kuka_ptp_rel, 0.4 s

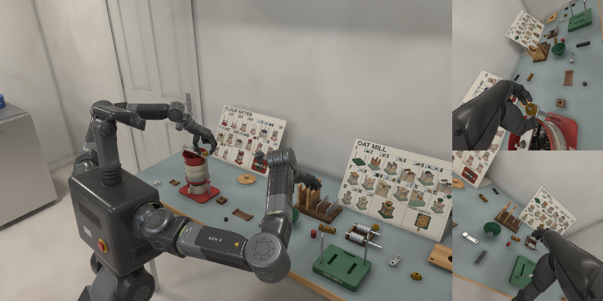R joints 115 78 -87 110 -97 79 -147, 459 -380 271, 0 0 -100, 100 0 0, 96, tips 13 -27 114, 21 122 114, 4 122 115, -13 123 111, -29 119 91. L joints 127 45 -115 98 108 -49 4, 530 155 244, 3 1 -100, -72 69 -1, 33, tips 15 -23 124, 24 -71 125, 7 -71 125, -10 -40 66, -21 -39 59. Torso joints 264. Base. Camera -407 -965 991, 61 64 -46, 70 -71 -6

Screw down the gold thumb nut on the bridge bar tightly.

R: PTP_REL {A1 -0.25, A2 0.03, A3 -0.20, A4 0.05, A5 -0.16, A6 -0.31, A7 0.06}
L: PTP_REL {A1 5.31, A2 -7.00, A3 -4.71, A4 6.50, A5 -21.83, A6 -11.02, A7 54.30}
L: GRIP(32.6)
SET_torso({t1 1.8})
